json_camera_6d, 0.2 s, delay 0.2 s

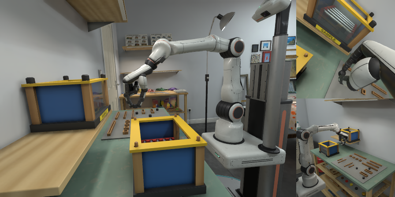R -65 24 719, 0 98 19, -100 2 -7, 6, tips 22 47 177, 23 84 178, 9 64 89, -15 61 80, -31 59 72. Base. Camera 342, -5 -98 -18
{"arm": {"position": [-0.065, 0.024, 0.719], "rotation": [0.070, 0.186, -0.980, -0.998, 0.018, -0.068], "gripper": 0.006, "thumb": [0.022, 0.047, 0.177], "index": [0.023, 0.084, 0.178], "middle": [0.009, 0.064, 0.089], "ring": [-0.015, 0.061, 0.080], "little": [-0.031, 0.059, 0.072]}, "base": [0.000, 0.000, 0.000]}

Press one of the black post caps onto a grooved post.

{"arm": {"position": [-0.061, 0.017, 0.648], "rotation": [0.078, 0.178, -0.981, -0.997, 0.020, -0.075], "gripper": 0.000, "thumb": [0.023, 0.061, 0.173], "index": [0.025, 0.072, 0.174], "middle": [0.009, 0.064, 0.089], "ring": [-0.015, 0.061, 0.080], "little": [-0.030, 0.059, 0.073]}, "base": [0.000, 0.000, 0.000]}
